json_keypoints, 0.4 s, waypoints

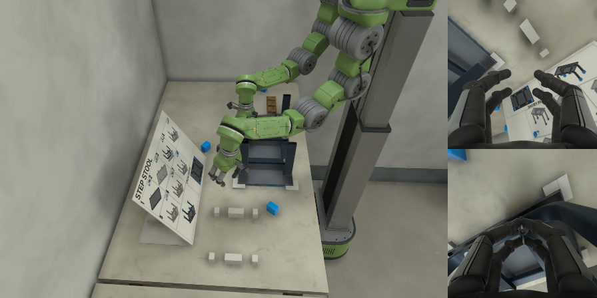R 404 84 918, 0 0 -100, -47 -88 0, 0, tips 18 -7 146, 18 5 145, -18 8 147, -18 -4 145. L 468 404 1003, 13 -11 -99, 67 74 0, 37, tips 18 26 146, 18 -27 146, -18 -26 146, -18 27 146. Base. Camera 384 1127 1874, 8 -70 -71, -100 -8 -4
{"right": {"points": [403.6, 84.1, 1038.3, 408.2, 92.4, 918.3, 398.8, 74.8, 918.3], "thumb": [18.1, -7.0, 146.3], "index": [18.4, 5.2, 145.4], "middle": [-18.4, 8.0, 146.7], "ring": [-18.4, -4.3, 145.0]}, "left": {"points": [452.5, 417.2, 1121.1, 486.9, 424.8, 1002.8, 448.7, 382.3, 1002.8], "thumb": [18.4, 26.5, 146.2], "index": [18.4, -26.6, 146.0], "middle": [-18.4, -26.3, 146.1], "ring": [-18.4, 26.7, 146.4]}, "base": [0.0, 0.0, 0.000]}

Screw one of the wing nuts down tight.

{"right": {"points": [404.8, 85.1, 1047.2, 409.5, 93.8, 927.1, 399.8, 75.4, 927.2], "thumb": [18.1, -10.2, 146.7], "index": [18.4, 7.6, 146.2], "middle": [-18.4, 10.4, 147.2], "ring": [-18.4, -6.6, 145.5]}, "left": {"points": [452.6, 417.1, 1120.9, 486.9, 424.6, 1002.7, 448.9, 382.3, 1002.7], "thumb": [18.4, 25.7, 146.2], "index": [18.4, -26.7, 145.9], "middle": [-18.4, -26.4, 146.0], "ring": [-18.4, 26.8, 146.3]}, "base": [0.1, -0.1, 0.000]}
